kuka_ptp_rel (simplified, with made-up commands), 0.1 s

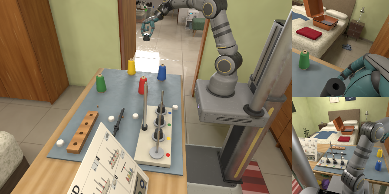R joints 34 23 -16 80 53 72 -48, 483 -228 291, 5 47 -88, 100 -10 0, 16, tips 13 20 105, 13 59 105, 6 38 52. Torso joints 530. Base. Camera 373 889 662, 7 -80 -59, -99 -11 3

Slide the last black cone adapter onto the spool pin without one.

PTP_REL {A1 -2.97, A2 -3.43, A3 0.78, A4 2.90, A5 -1.78, A6 -2.88, A7 3.48}
GRIP(1.0)
